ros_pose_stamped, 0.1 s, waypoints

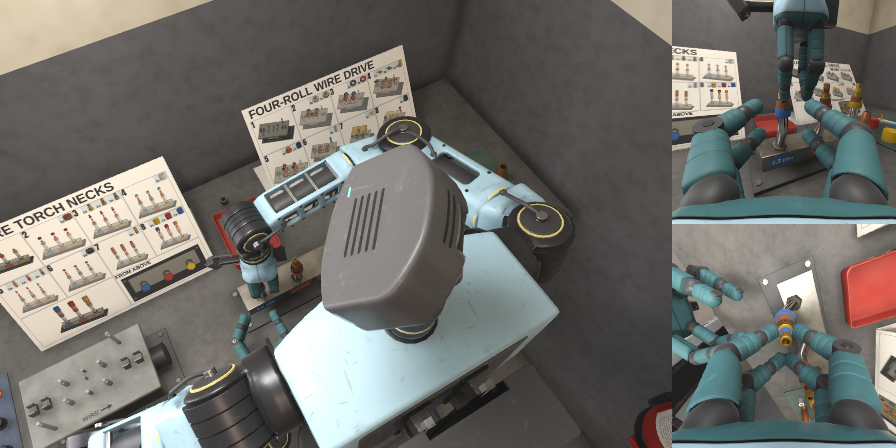R 347 108 147, 0 0 -100, 94 -34 0, 10, tips 18 -11 130, 19 15 131, -19 6 130, -19 -4 130. L 290 151 120, 90 -38 22, -39 -92 0, 42, tips 19 29 131, 19 -30 132, -19 -29 131, -19 29 131. Base. Camera -88 165 1079, 45 -23 -86, -49 -87 -2
right_pose: {position: {x: 0.3473, y: 0.1076, z: 0.1473}, orientation: {x: -0.819, y: -0.573, z: 0.001, w: 0.001}}
right_gripper: {position: 0.0101}
right_thumb: {thumb_x: 0.0181, thumb_y: -0.0113, thumb_z: 0.1304}
right_index: {index_x: 0.0186, index_y: 0.0150, index_z: 0.1305}
right_middle: {middle_x: -0.0186, middle_y: 0.0058, middle_z: 0.1301}
right_ring: {ring_x: -0.0186, ring_y: -0.0040, ring_z: 0.1301}
left_pose: {position: {x: 0.2898, y: 0.1514, z: 0.1196}, orientation: {x: 0.613, y: -0.124, z: 0.765, w: 0.155}}
left_gripper: {position: 0.0422}
left_thumb: {thumb_x: 0.0186, thumb_y: 0.0288, thumb_z: 0.1311}
left_index: {index_x: 0.0186, index_y: -0.0296, index_z: 0.1315}
left_middle: {middle_x: -0.0186, middle_y: -0.0286, middle_z: 0.1314}
left_ring: {ring_x: -0.0186, ring_y: 0.0289, ring_z: 0.1311}
base: {forward: 0.0000, left: 0.0000, turn_left: 0.000}

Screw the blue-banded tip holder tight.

right_pose: {position: {x: 0.3418, y: 0.1124, z: 0.1478}, orientation: {x: -0.927, y: -0.376, z: -0.002, w: 0.000}}
right_gripper: {position: 0.0000}
right_thumb: {thumb_x: 0.0185, thumb_y: 0.0080, thumb_z: 0.1205}
right_index: {index_x: 0.0186, index_y: -0.0147, index_z: 0.1141}
right_middle: {middle_x: -0.0186, middle_y: -0.0210, middle_z: 0.1122}
right_ring: {ring_x: -0.0186, ring_y: 0.0232, ring_z: 0.1113}
left_pose: {position: {x: 0.2905, y: 0.1513, z: 0.1193}, orientation: {x: 0.613, y: -0.124, z: 0.765, w: 0.155}}
left_gripper: {position: 0.0419}
left_index: {index_x: 0.0186, index_y: -0.0292, index_z: 0.1315}
left_middle: {middle_x: -0.0186, middle_y: -0.0284, middle_z: 0.1311}
left_ring: {ring_x: -0.0186, ring_y: 0.0292, ring_z: 0.1311}
base: {forward: 0.0000, left: 0.0001, turn_left: 0.000}
